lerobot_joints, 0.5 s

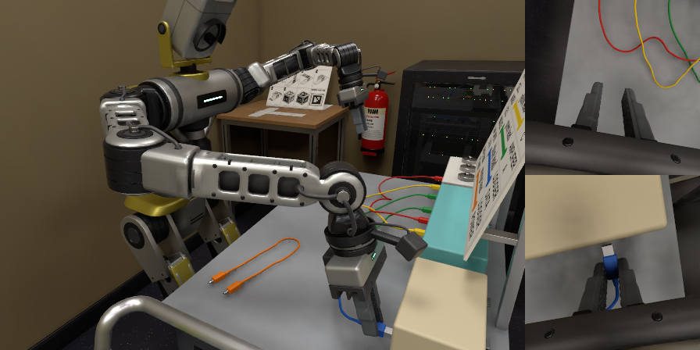R joints 87 41 -92 65 82 -70 26, 618 -301 899, 28 0 -96, 0 -100 0, 15. L joints 130 69 -118 120 94 -81 49, 415 294 1028, 29 1 -96, 1 -100 -1, 25. Torso joints 387. Base. Camera 701 -727 1292, -49 79 -37, 86 51 -3
{"right_j1.pos": 86.5, "right_j2.pos": 40.5, "right_j3.pos": -92.1, "right_j4.pos": 64.7, "right_j5.pos": 82.3, "right_j6.pos": -69.9, "right_j7.pos": 25.8, "right_grip.pos": 14, "left_j1.pos": 129.9, "left_j2.pos": 69.3, "left_j3.pos": -117.5, "left_j4.pos": 120.5, "left_j5.pos": 93.8, "left_j6.pos": -81.4, "left_j7.pos": 49.4, "left_grip.pos": 23, "t1.pos": 386.9, "forward.pos": 0.0, "left.pos": 0.0, "turn_left.pos": 0.0}

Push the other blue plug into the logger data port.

{"right_j1.pos": 86.4, "right_j2.pos": 39.7, "right_j3.pos": -91.9, "right_j4.pos": 63.1, "right_j5.pos": 82.5, "right_j6.pos": -69.9, "right_j7.pos": 24.9, "right_grip.pos": 0, "left_j1.pos": 129.8, "left_j2.pos": 69.3, "left_j3.pos": -117.5, "left_j4.pos": 120.5, "left_j5.pos": 93.8, "left_j6.pos": -81.4, "left_j7.pos": 49.4, "left_grip.pos": 23, "t1.pos": 386.9, "forward.pos": -0.1, "left.pos": 0.0, "turn_left.pos": 0.0}
